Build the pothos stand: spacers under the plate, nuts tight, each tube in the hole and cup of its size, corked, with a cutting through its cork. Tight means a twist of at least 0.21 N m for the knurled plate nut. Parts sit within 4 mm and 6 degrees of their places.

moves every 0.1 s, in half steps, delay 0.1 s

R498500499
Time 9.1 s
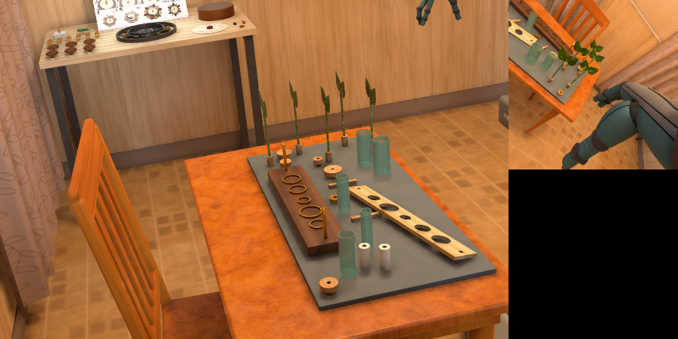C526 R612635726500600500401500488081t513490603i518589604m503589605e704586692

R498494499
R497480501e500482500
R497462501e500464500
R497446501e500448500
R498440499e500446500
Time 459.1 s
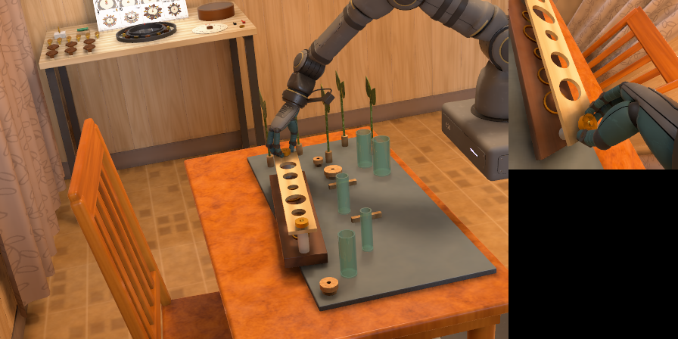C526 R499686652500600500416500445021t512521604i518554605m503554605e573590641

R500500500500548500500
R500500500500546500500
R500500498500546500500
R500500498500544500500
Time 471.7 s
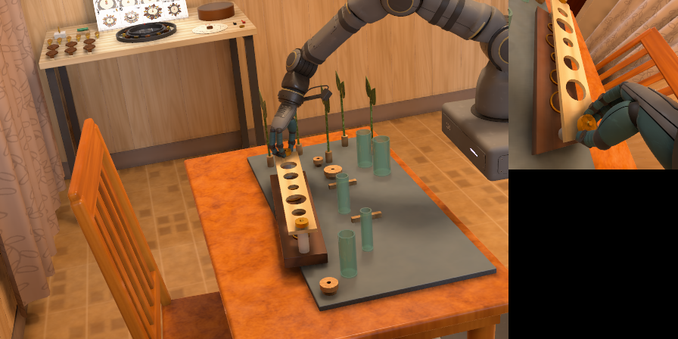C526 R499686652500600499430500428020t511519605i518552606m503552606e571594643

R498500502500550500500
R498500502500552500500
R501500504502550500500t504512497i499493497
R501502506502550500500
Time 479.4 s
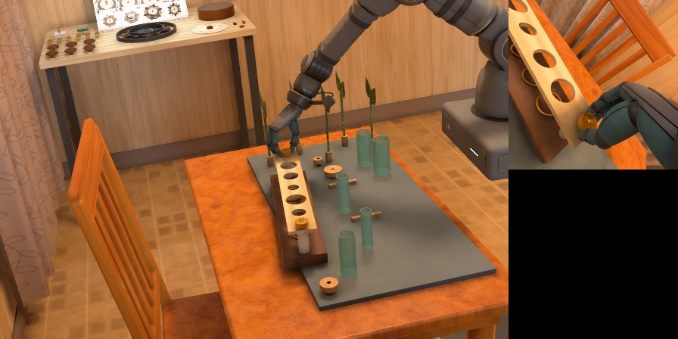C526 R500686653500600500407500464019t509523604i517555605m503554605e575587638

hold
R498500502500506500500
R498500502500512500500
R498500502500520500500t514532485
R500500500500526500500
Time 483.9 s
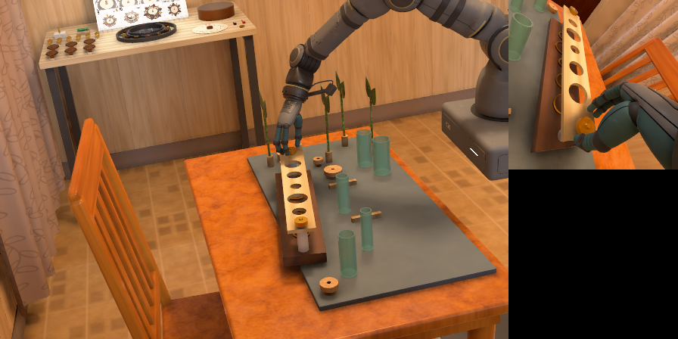C526 R503684653500600500438500421038t513514604i518565606m503565605e572592643

R500510500500498500500t500501500i500499500
R500508500
hold
hold
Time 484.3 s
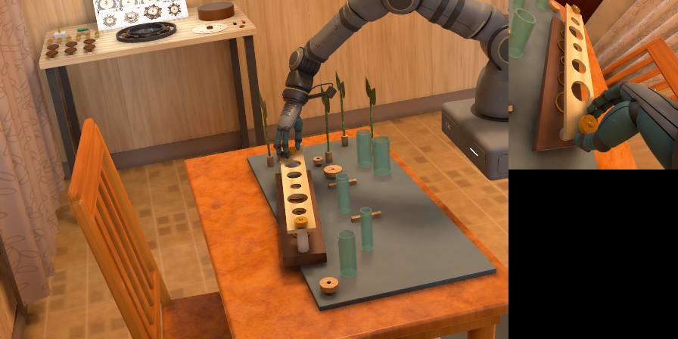C526 R503686653500600500439500421037t513514605i518564606m503564605e571593644

R498500502
R496500503
hold
hold
Ri500501500
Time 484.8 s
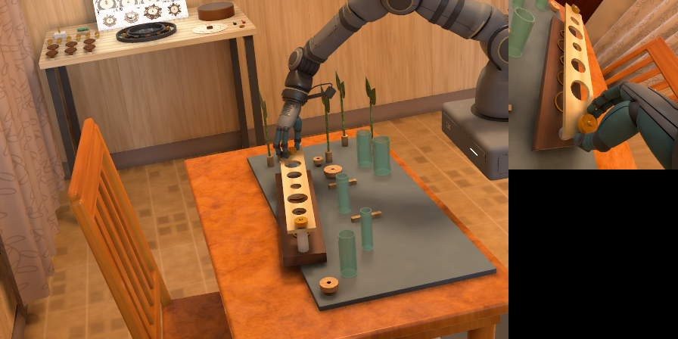C526 R503686654500600499439500421037t513515605i518564606m503564605e571594644

hold
hold
R498500502m500501500
Ri500500499
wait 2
Ri500500501
Ri500500501
hold
Rt500503500i500497500m500497500
Rt500505500i500494500m500495500
Rt500505500m500495500
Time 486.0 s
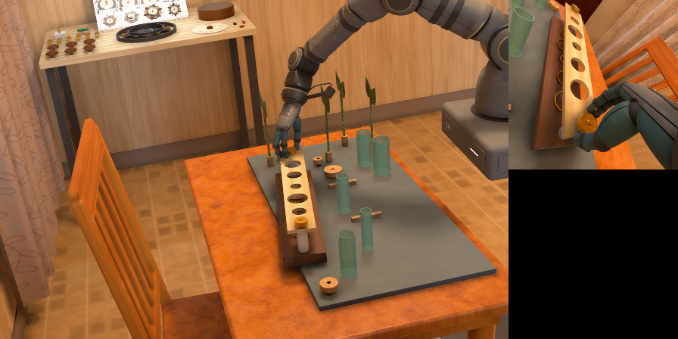C526 R503686654500600499439500421036t513515605i518564606m504564605e571594644

Rt500505500i500494500m500495500
Rt500504500i500494500m500495500
Rt500499500i500494500m500495500
Ri500493500m500495500
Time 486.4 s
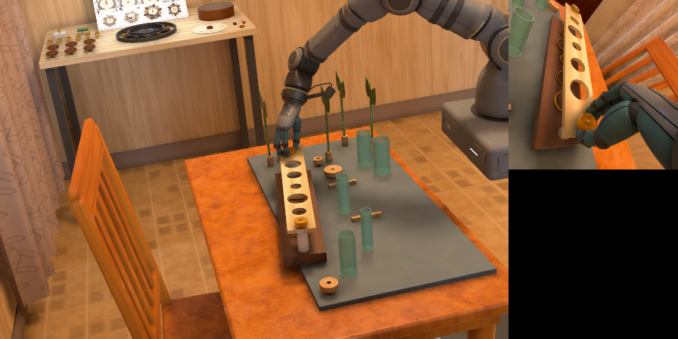C526 R503686654500600499439499421025t513520605i518557606m504557605e571594644

Ri500498500m500495500
Ri500499499m500494500
Rt501509499i500492498m500498499
Rt502522494i499484495m500494497
Rt503533487i499477490m500490494
Rt503534485i499476489m501488494
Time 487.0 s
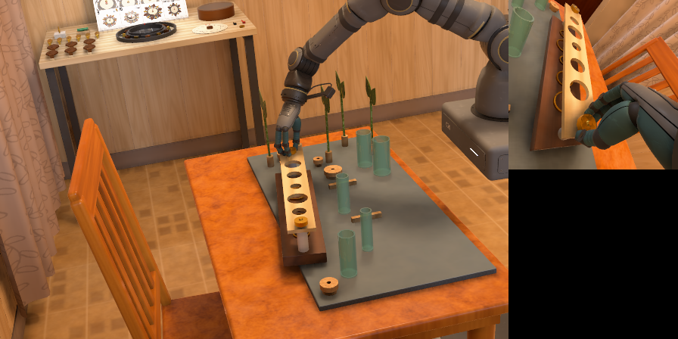C526 R503686654500600499439499421020t513520605i518553606m503553606e571594644

Ri500475488m501487494
Ri501475489
R498500502500504500500
R498500502500508500500
R498500502500516500500
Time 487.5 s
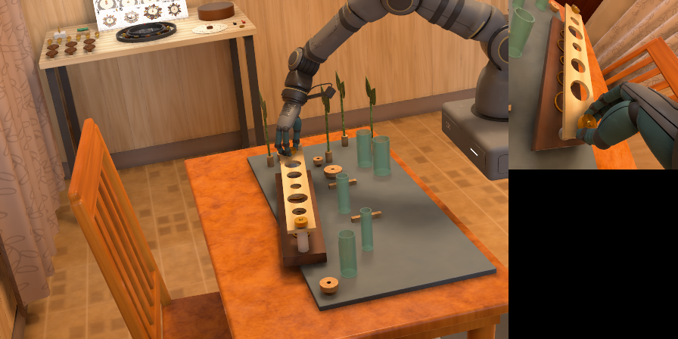C526 R503686654500600499439499421018t513522604i517552606m503553605e571594644

R498500502502520500500
R498500502502524500500
R499500504500526500500
R499500504500522500500
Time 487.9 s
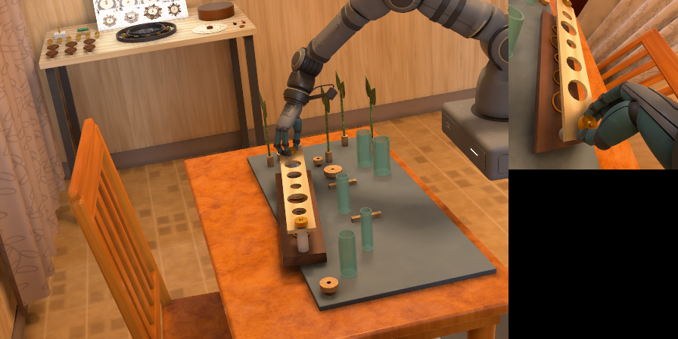C526 R503686653500600500431500427018t511521604i518551605m503553605e572592643

R499498504500518500500
Rt507534485i498477489
hold
hold
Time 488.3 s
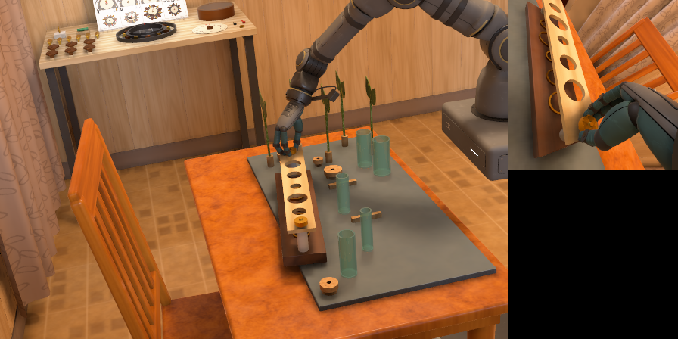C526 R503686653500600499424500435018t509521604i519551605m504553605e573590642

Rt509534485i497479490
hold
hold
R497500505500506500500
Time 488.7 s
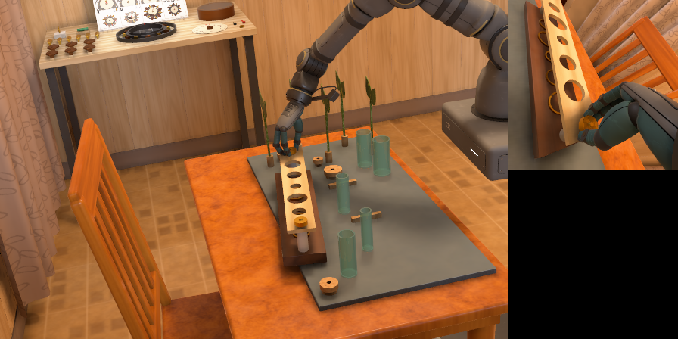C526 R503686653500600499424500435018t510521604i517551605m503553605e573590642

R497500507500510500500
R499500506500516502500
R499500506502520502500
R497500505502522500500t510534485i500478490
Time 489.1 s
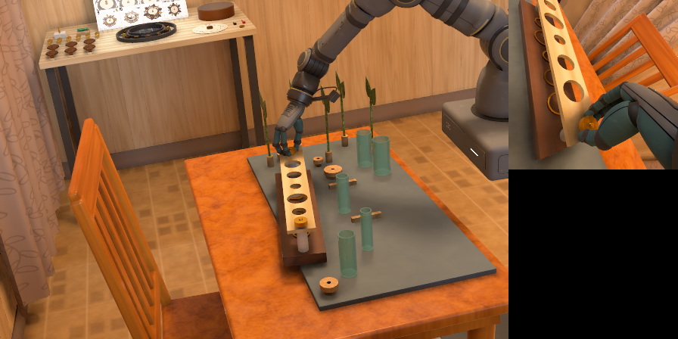C526 R503686653500600499420499439018t509521604i517551605m503554605e574589642

R497500505502518500500
R497500507500512500500
hold
Rt512534485
